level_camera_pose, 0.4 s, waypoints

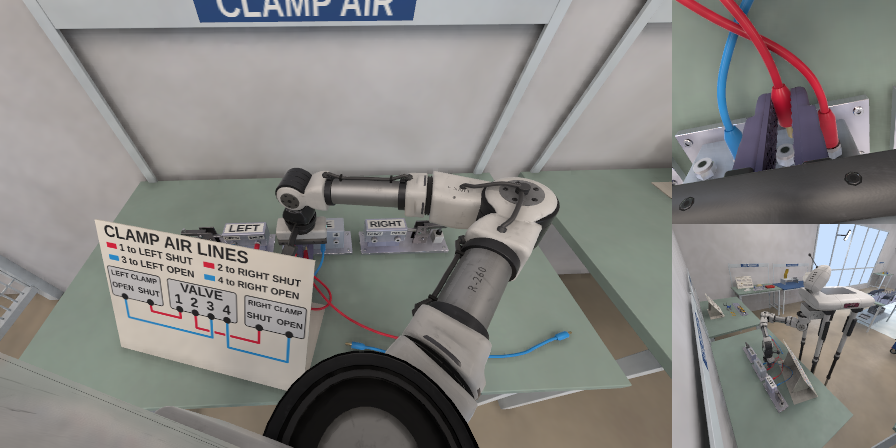R -78 567 387, 0 100 0, -100 0 -4, 12. Base. Head 16 49. Camera 626, 0 76 66, 100 0 0
R481642347500600500400500496012 B500500500 E500500

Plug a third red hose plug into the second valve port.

R483641349500600500400500495000
